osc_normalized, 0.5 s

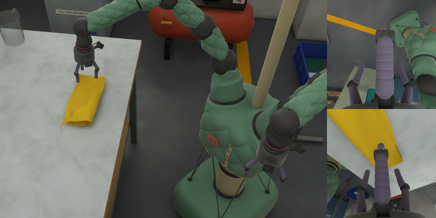R 508 -538 932, 6 -4 -100, 71 -70 7, 79. L 369 302 1045, 0 0 -100, 0 -100 0, 102. Camera 1048 569 2027, -46 -50 -73, -77 64 4

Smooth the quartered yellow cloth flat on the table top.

[0.345, 0.369, -0.051, -0.044, -0.108, -0.563, -0.42, 0.001, 0.002, -0.001, 0.000, 0.000, 0.000, -1.00]
